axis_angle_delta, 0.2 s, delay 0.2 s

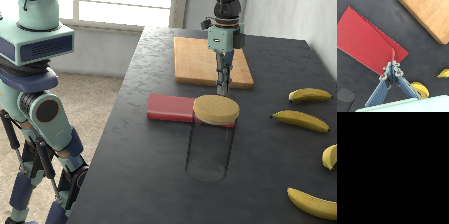R 192 -673 1030, 3 -11 -99, 99 14 2, 1. Camera -900 -1442 1657, 66 58 -48, 70 -71 10

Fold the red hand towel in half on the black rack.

position: 3.0 0.9 -2.5; rotation: 0.22 0.04 -0.98 6.0; gripper: 0.0
